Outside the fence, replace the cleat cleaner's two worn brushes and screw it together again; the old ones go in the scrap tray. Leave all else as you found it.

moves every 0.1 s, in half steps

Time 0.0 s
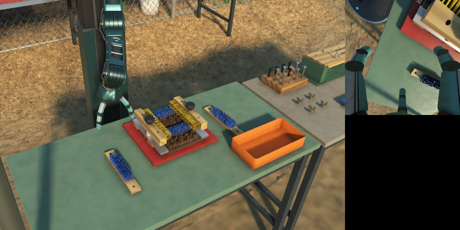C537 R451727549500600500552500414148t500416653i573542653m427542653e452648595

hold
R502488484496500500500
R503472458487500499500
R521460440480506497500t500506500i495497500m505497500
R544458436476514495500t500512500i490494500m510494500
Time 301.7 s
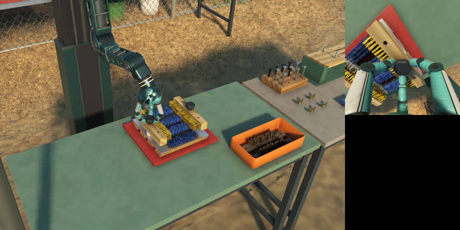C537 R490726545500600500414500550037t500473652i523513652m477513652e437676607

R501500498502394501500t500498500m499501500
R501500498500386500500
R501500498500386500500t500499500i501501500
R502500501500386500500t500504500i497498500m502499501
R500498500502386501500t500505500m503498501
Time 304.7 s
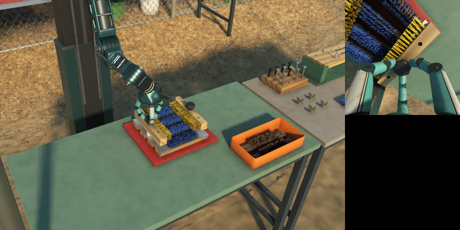C537 R490726544500600500425500434035t500474652i522512652m477513653e444672592

R499500502498614499500t500516493i481489490m522487488
R499500502498614499500t500517492i479488488m523487487
R500500500500614500500t500514494i483490491m518489490
R500498500500612500500t500505499i494497498m506496498
R502498501498600499500t500499500i501500500m499500500
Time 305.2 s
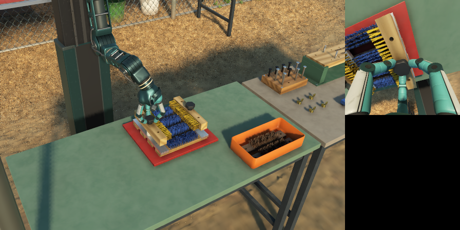C537 R490726544499600501408499540033t500475652i520512651m478513652e438675605

R502498501498528499500t500498500i501501500m499501500
R502500501498446499500t500498500i502501500m499501500
R500502500500400500500t500498500m499501500
R501500498500388500500
R501500498500386500500
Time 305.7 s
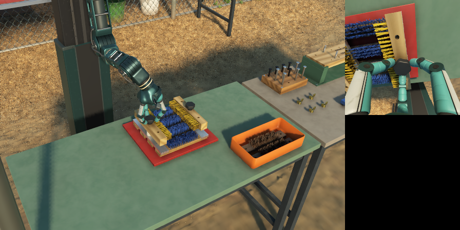C537 R490726545500600500401500512039t500472652i523513652m476514652e439675602

R501500498500386500500i500500501m501499500
R501500498502386501500t500504501i497498501m503498501
R501498498503392499500m503498500
R500498500503462499500t500504500
R500500500500550500500t500505497i492495496m509495496
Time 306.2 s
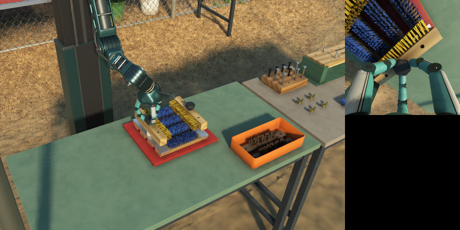C537 R490726544500600500435500424036t500473653i522513653m477513653e446670589

R499500502499600502500t500511495i485491492m517490492
R499500502500614500500t500509496i488493494m514492493
R499498502500614500500t500510496i487493494m515491493
R499498502498614499500i488493494m514492493
R501498503498612499500t500504499i495497498m506497498
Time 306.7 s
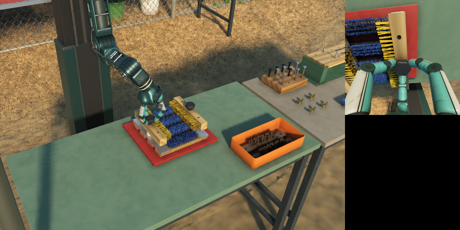C537 R490726544499600501401499516033t500474652i521512652m478513652e439675603

R502498501498608499500t500499500i501500500m499500500
R502498501498546499500
R502498501498462499500t500498500i501501500m498501500
R500500500499408502500t500497500i501501500m498501500
R501502498500390500500
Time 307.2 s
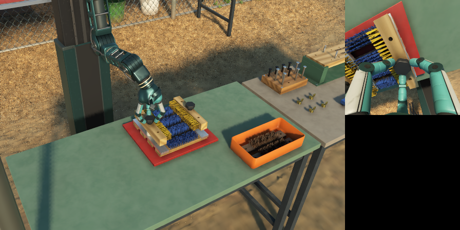C537 R490726545499600500404499526039t500472652i523513653m476514653e438675605

R501500496501386498500i501501500m498501500
R501498498501386498500i499500500m501499500
R501498498500386500500t500504501i497498500m504498500
R500500500500386500500t500504500
R500500500500414500500t500505500m503498500
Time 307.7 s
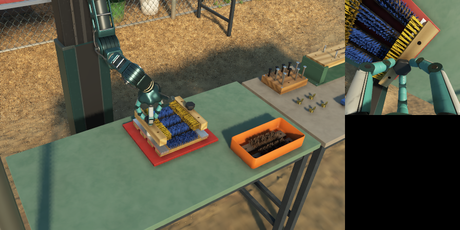C537 R490726545500600500429500430037t500473653i523513653m477513653e445671590

R500500500502460501500t500503499i494497498m506497498
Rt500509497i487492494m513492494
R500500500500500500500t500509496i486492493m514492493
Rt500509496
Ri488493494m512493494
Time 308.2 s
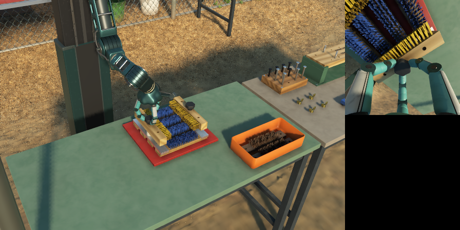C537 R490726544500600500442500418033t500475652i521512652m478513652e447669587

Rt500508497
Rt500509497i487493494m513492494
Rt500509496i486492493m514492493
Rt500510496m515492493
hold
Ri485492493m515491493
Ri485491493
R502500501500510500500
R502500501500550500500
R500500500500592500500t500511496i484491492m517491492
R500500500500612500500t500513495i482490491m519489491
